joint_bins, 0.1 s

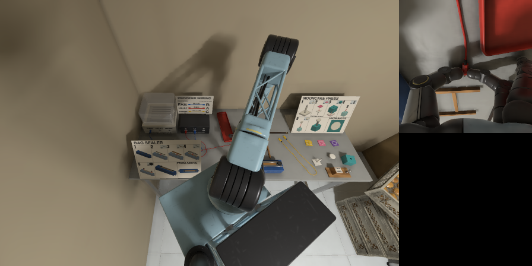R joints 54 68 0 117 20 -10 -39, 340 -414 9, 0 -9 -100, 81 -58 5, 7, tips 0 -17 158, 30 114 166, 0 13 160, -30 113 166. Torso joints 809. Base. Head -32 57. Camera 0 167 1097, 46 -28 -84, -52 -85 0

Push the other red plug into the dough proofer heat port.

129 128 128 128 127 128 128 5 128 128 128 128 128 128 128 128 128 128 128 128 128 128 128 128 128 128
